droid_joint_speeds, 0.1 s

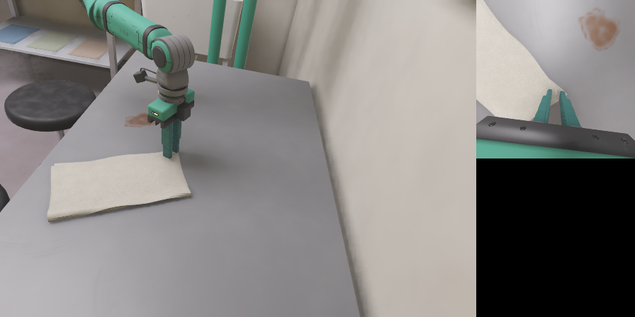R joints 72 65 -107 120 60 -89 164, 481 -76 17, 0 0 -100, -92 38 0, 20. Camera 1142 65 583, -77 5 -64, -7 98 16

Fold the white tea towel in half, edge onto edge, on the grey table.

[0.02, 0.05, -0.07, 0.09, 0.01, 0.03, 0.08, 0.84]
